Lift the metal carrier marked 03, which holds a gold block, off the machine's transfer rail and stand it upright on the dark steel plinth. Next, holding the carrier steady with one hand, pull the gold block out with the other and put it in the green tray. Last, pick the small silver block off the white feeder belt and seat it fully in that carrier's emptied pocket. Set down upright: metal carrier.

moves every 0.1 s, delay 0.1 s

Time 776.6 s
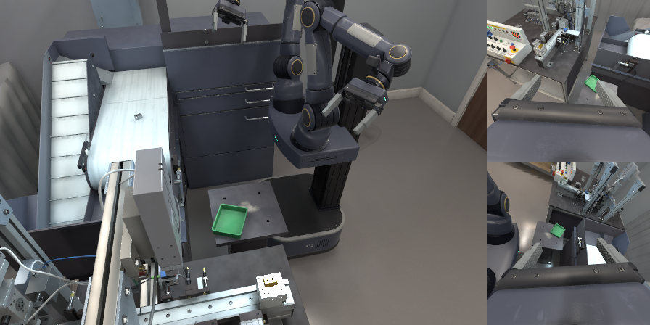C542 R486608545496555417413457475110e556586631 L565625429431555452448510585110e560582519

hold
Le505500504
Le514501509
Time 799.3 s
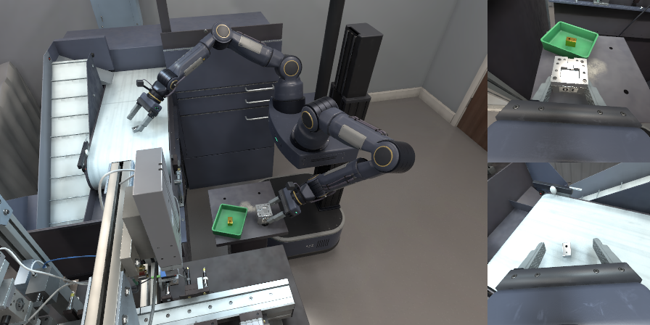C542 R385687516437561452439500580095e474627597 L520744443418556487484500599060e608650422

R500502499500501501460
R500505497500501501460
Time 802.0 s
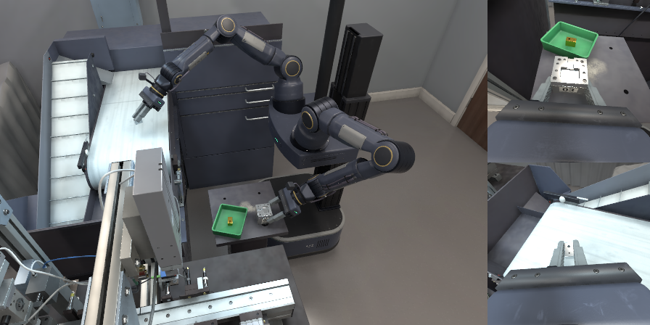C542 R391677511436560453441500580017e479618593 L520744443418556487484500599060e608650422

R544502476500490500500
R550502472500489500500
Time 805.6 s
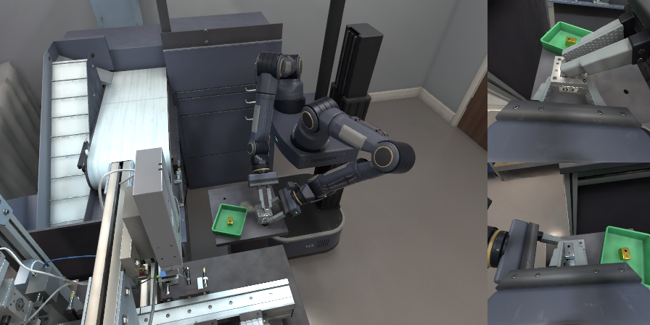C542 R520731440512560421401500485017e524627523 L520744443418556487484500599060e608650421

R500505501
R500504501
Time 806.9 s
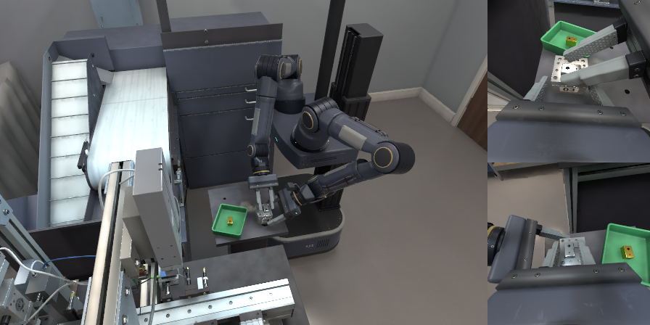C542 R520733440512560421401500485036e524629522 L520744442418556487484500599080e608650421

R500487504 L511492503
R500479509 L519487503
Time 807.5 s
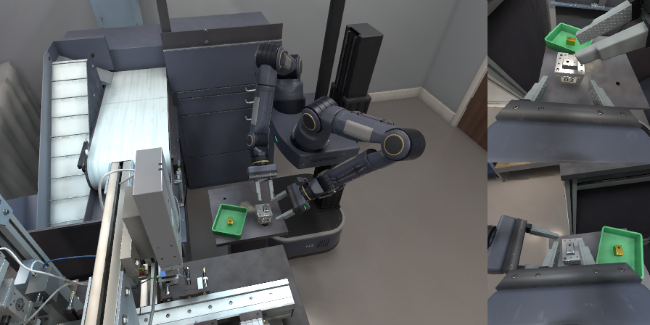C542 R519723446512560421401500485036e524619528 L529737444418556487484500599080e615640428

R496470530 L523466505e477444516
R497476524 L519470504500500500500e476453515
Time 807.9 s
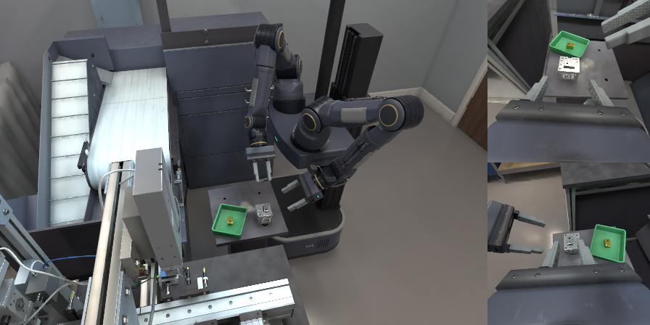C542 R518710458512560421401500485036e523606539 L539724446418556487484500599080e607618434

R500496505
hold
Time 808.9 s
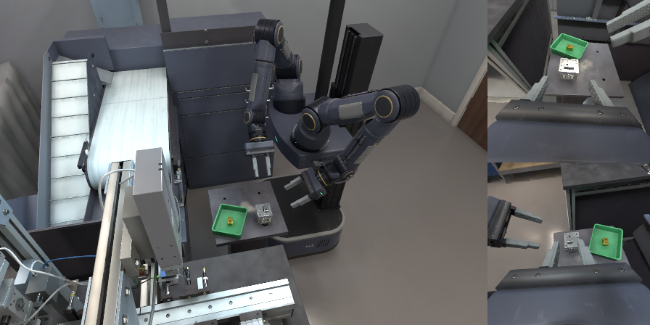C542 R517708460512560421401500485036e523604541 L541721446418556487484500599080e604614436

hold
hold
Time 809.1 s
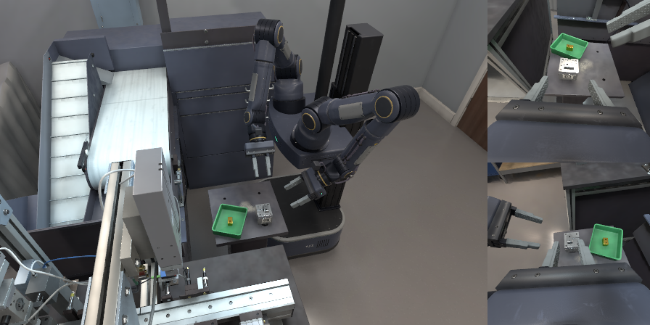C542 R517708460512560421401500485036e523604541 L541721446418556487484500599080e604614436

hold
hold
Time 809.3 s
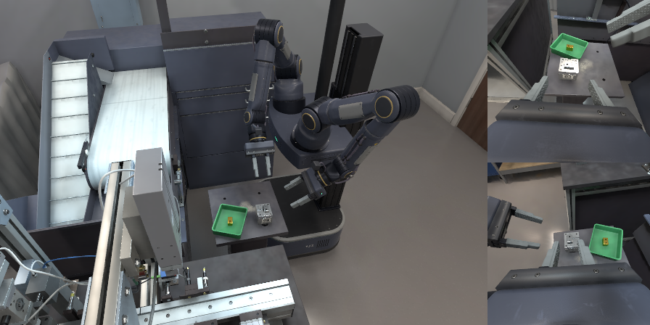C542 R517708460512560421401500485036e523604541 L541721446418556487484500599080e604614436

hold
hold
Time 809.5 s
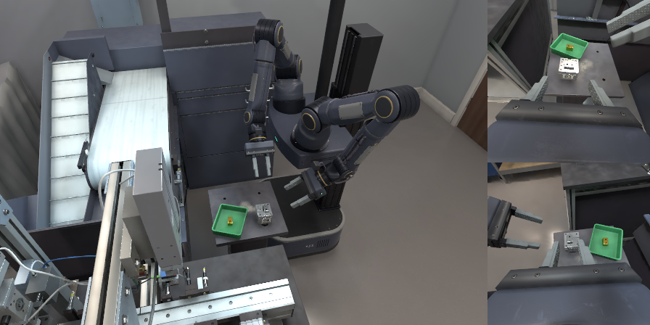C542 R517708460512560421401500485036e523604541 L541721446418556487484500599080e604614436

hold
hold
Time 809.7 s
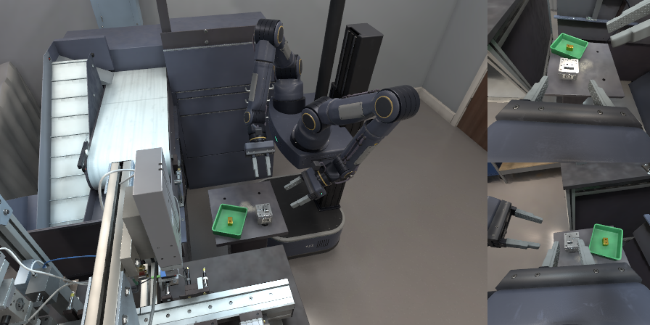C542 R517708460512560421401500485036e523604541 L541721446418556487484500599080e604614436

done
